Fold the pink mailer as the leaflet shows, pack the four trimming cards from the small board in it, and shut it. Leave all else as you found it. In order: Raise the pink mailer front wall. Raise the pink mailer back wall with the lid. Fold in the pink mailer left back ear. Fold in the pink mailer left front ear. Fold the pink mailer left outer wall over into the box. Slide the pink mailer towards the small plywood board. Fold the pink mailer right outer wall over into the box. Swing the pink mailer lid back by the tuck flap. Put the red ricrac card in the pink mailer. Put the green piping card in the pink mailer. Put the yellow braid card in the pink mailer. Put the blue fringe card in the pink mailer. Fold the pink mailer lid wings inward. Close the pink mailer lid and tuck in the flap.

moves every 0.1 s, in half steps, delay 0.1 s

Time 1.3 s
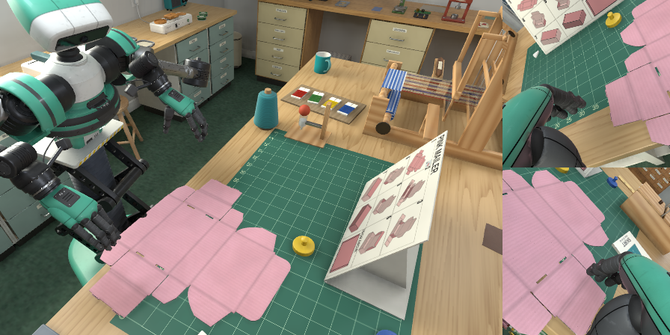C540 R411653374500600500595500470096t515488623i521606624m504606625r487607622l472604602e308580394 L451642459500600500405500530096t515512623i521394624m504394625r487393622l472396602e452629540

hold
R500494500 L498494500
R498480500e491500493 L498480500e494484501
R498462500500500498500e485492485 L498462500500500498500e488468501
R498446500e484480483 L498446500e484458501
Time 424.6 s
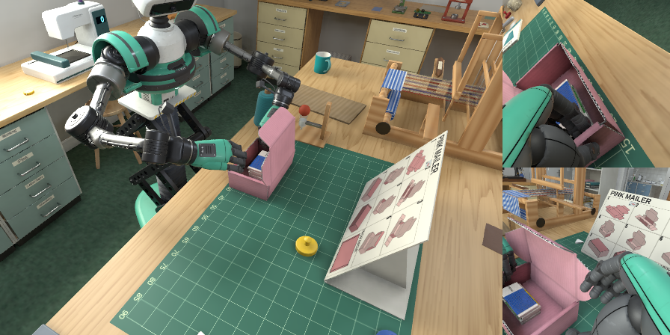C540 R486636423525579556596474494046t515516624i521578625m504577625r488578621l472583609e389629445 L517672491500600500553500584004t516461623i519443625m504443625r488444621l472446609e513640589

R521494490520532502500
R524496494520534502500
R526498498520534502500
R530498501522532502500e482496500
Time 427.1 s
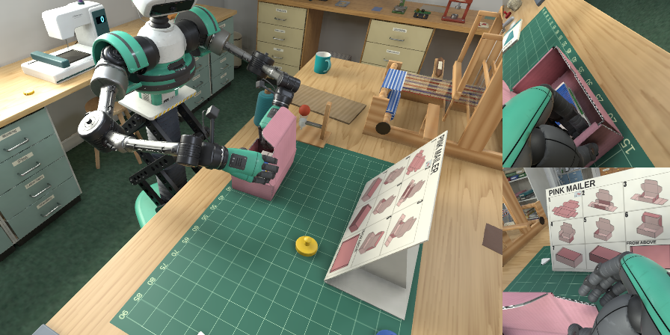C540 R512641426546559566586489450035t515522624i521572626m504572626r488573621l472575609e396633447 L517672491500600500553500585003t514461623i516443625m504444625r487445621l473447609e513640589

R505508510
R500502504502500500500
hold
Lr500502499l499500500
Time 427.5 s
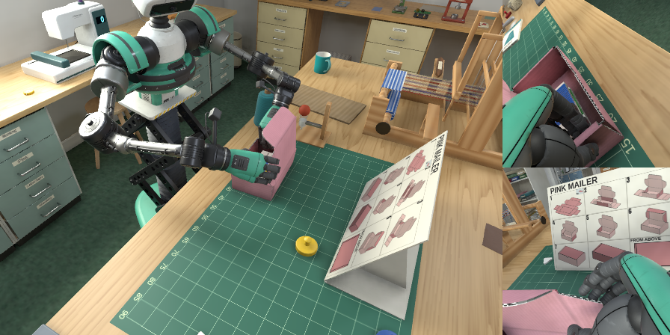C540 R513642428547558567586490449036t515521624i521572626m504572626r488573621l472575609e396634447 L517672491500600500553500585004t514462623i518443625m504444625r487445621l473447609e513640589

hold
Rt500505500i500494500m500494500r500496500l500495500
hold
Ri500494499m500494499r500496500l500495500
Rt500504500i500494499m500494499r500496500l500495500
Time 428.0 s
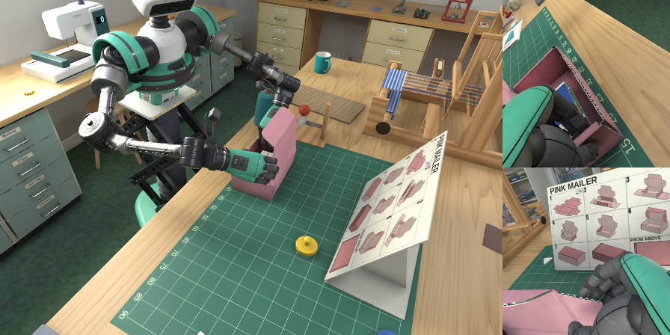C540 R513642428547558567586490449026t515525624i521567626m504567626r488570621l472571609e396634447 L517672491500600500553500585004t514462623i518443625m504444625r487445621l472447609e513640589

Rt500504500i500495500m500494500r500496500l500495500
Rr500496500l500495500
Rt500504500i500496500m500495500r500496500l500495500
Rt500504500i500495500m500499500r500496500l500495500
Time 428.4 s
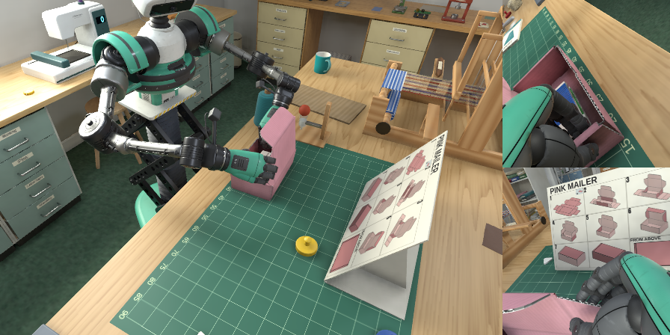C540 R513642428547558567586490449017t515529624i521562625m504561626r488565621l472565609e396634447 L517672491500600500553500585004t514462623i518443625m504444625r487445621l472447609e513640589

Rt500504500i500495500r500496500l500495500 Li502522490r500501500
Rt500504500i500495500r500496500l501495500
Rt499504500i500494500r500496500l501495500
Rt499504500i500494500r500496500l500495500 Li500520491
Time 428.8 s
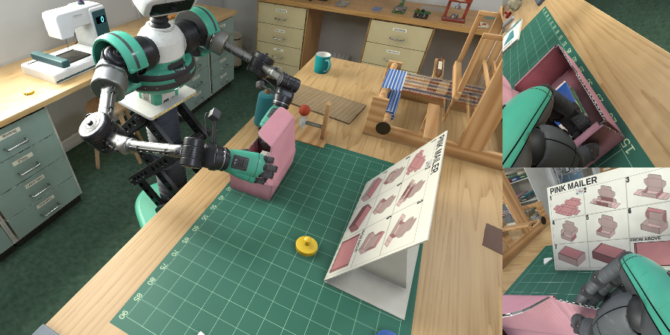C540 R513642428547558567586490449009t516534624i521556626m504561626r488560621l472558609e396634447 L517672491500600500553500585004t515462623i520443625m504444625r487445621l472447609e513640589

Rt500504500r500496500l500495500
Rt500505500i500498499r500496500l500497500
Rt500501500i500497499m500499500r500495500l500497500
Rt502516494i499489496m500495498r500494500 Li501521491
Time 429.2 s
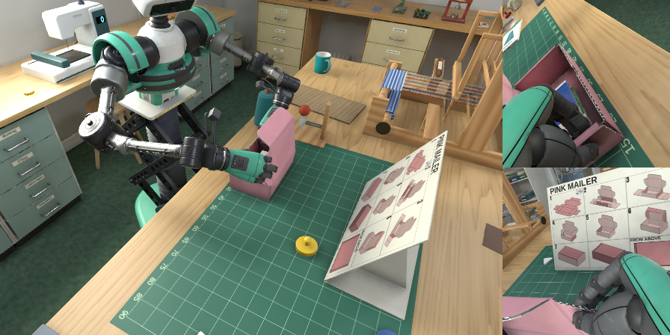C540 R512642428547558567586490449004t515538625i521553626m504561626r488555621l472553609e396634447 L517672491500600500553500585004t515462623i518443625m504444625r487445622l472447609e513640589

Rt504532484i498480491m500490496r500496498
Rt507542474i498474486m501488494r501494497 Li499519492
Rt506540475r501494497 Lt498470485i494512495m500506497l501501500
Ri497472485r501495498l500499500 L498500500502500500500t497469485i495513495
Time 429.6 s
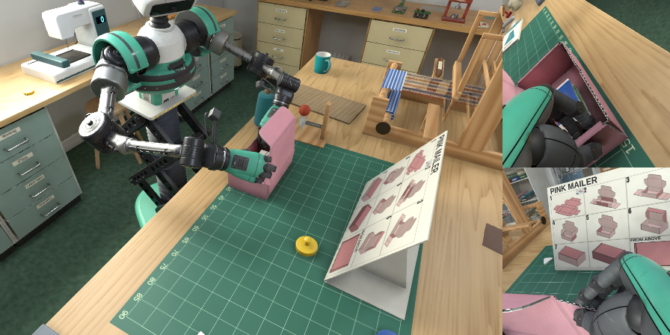C540 R512642428547558567586490449000t515541623i521552626m504554623r487553621l472551609e396634447 L517672491500600500553500585004t517462624i523443625m504444625r487445621l471447609e513640589

Ri497471485m500493497r501494498 Li499518492l502501500
hold
R500500502r501494497
Lt499471486i497517493r500502499
hold
